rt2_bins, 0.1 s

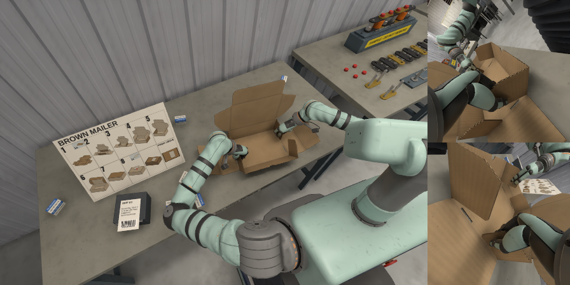R 510 -153 34, 26 -1 -97, 3 100 0, 0, tips 14 34 104, 18 43 106, 3 44 105. L 442 99 61, 12 0 -99, 5 100 0, 0, tips 13 -32 104, 19 -42 105, 3 -43 104. Base. Camera 26 354 896, 53 -18 -83, -35 -94 -2

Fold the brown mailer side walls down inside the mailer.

0 128 128 128 128 128 128 255 128 128 128 128 128 128 128 128 128 132 127 125 129 140 128 254 128 128 128 128 128 128 128 128 128 128 128 128
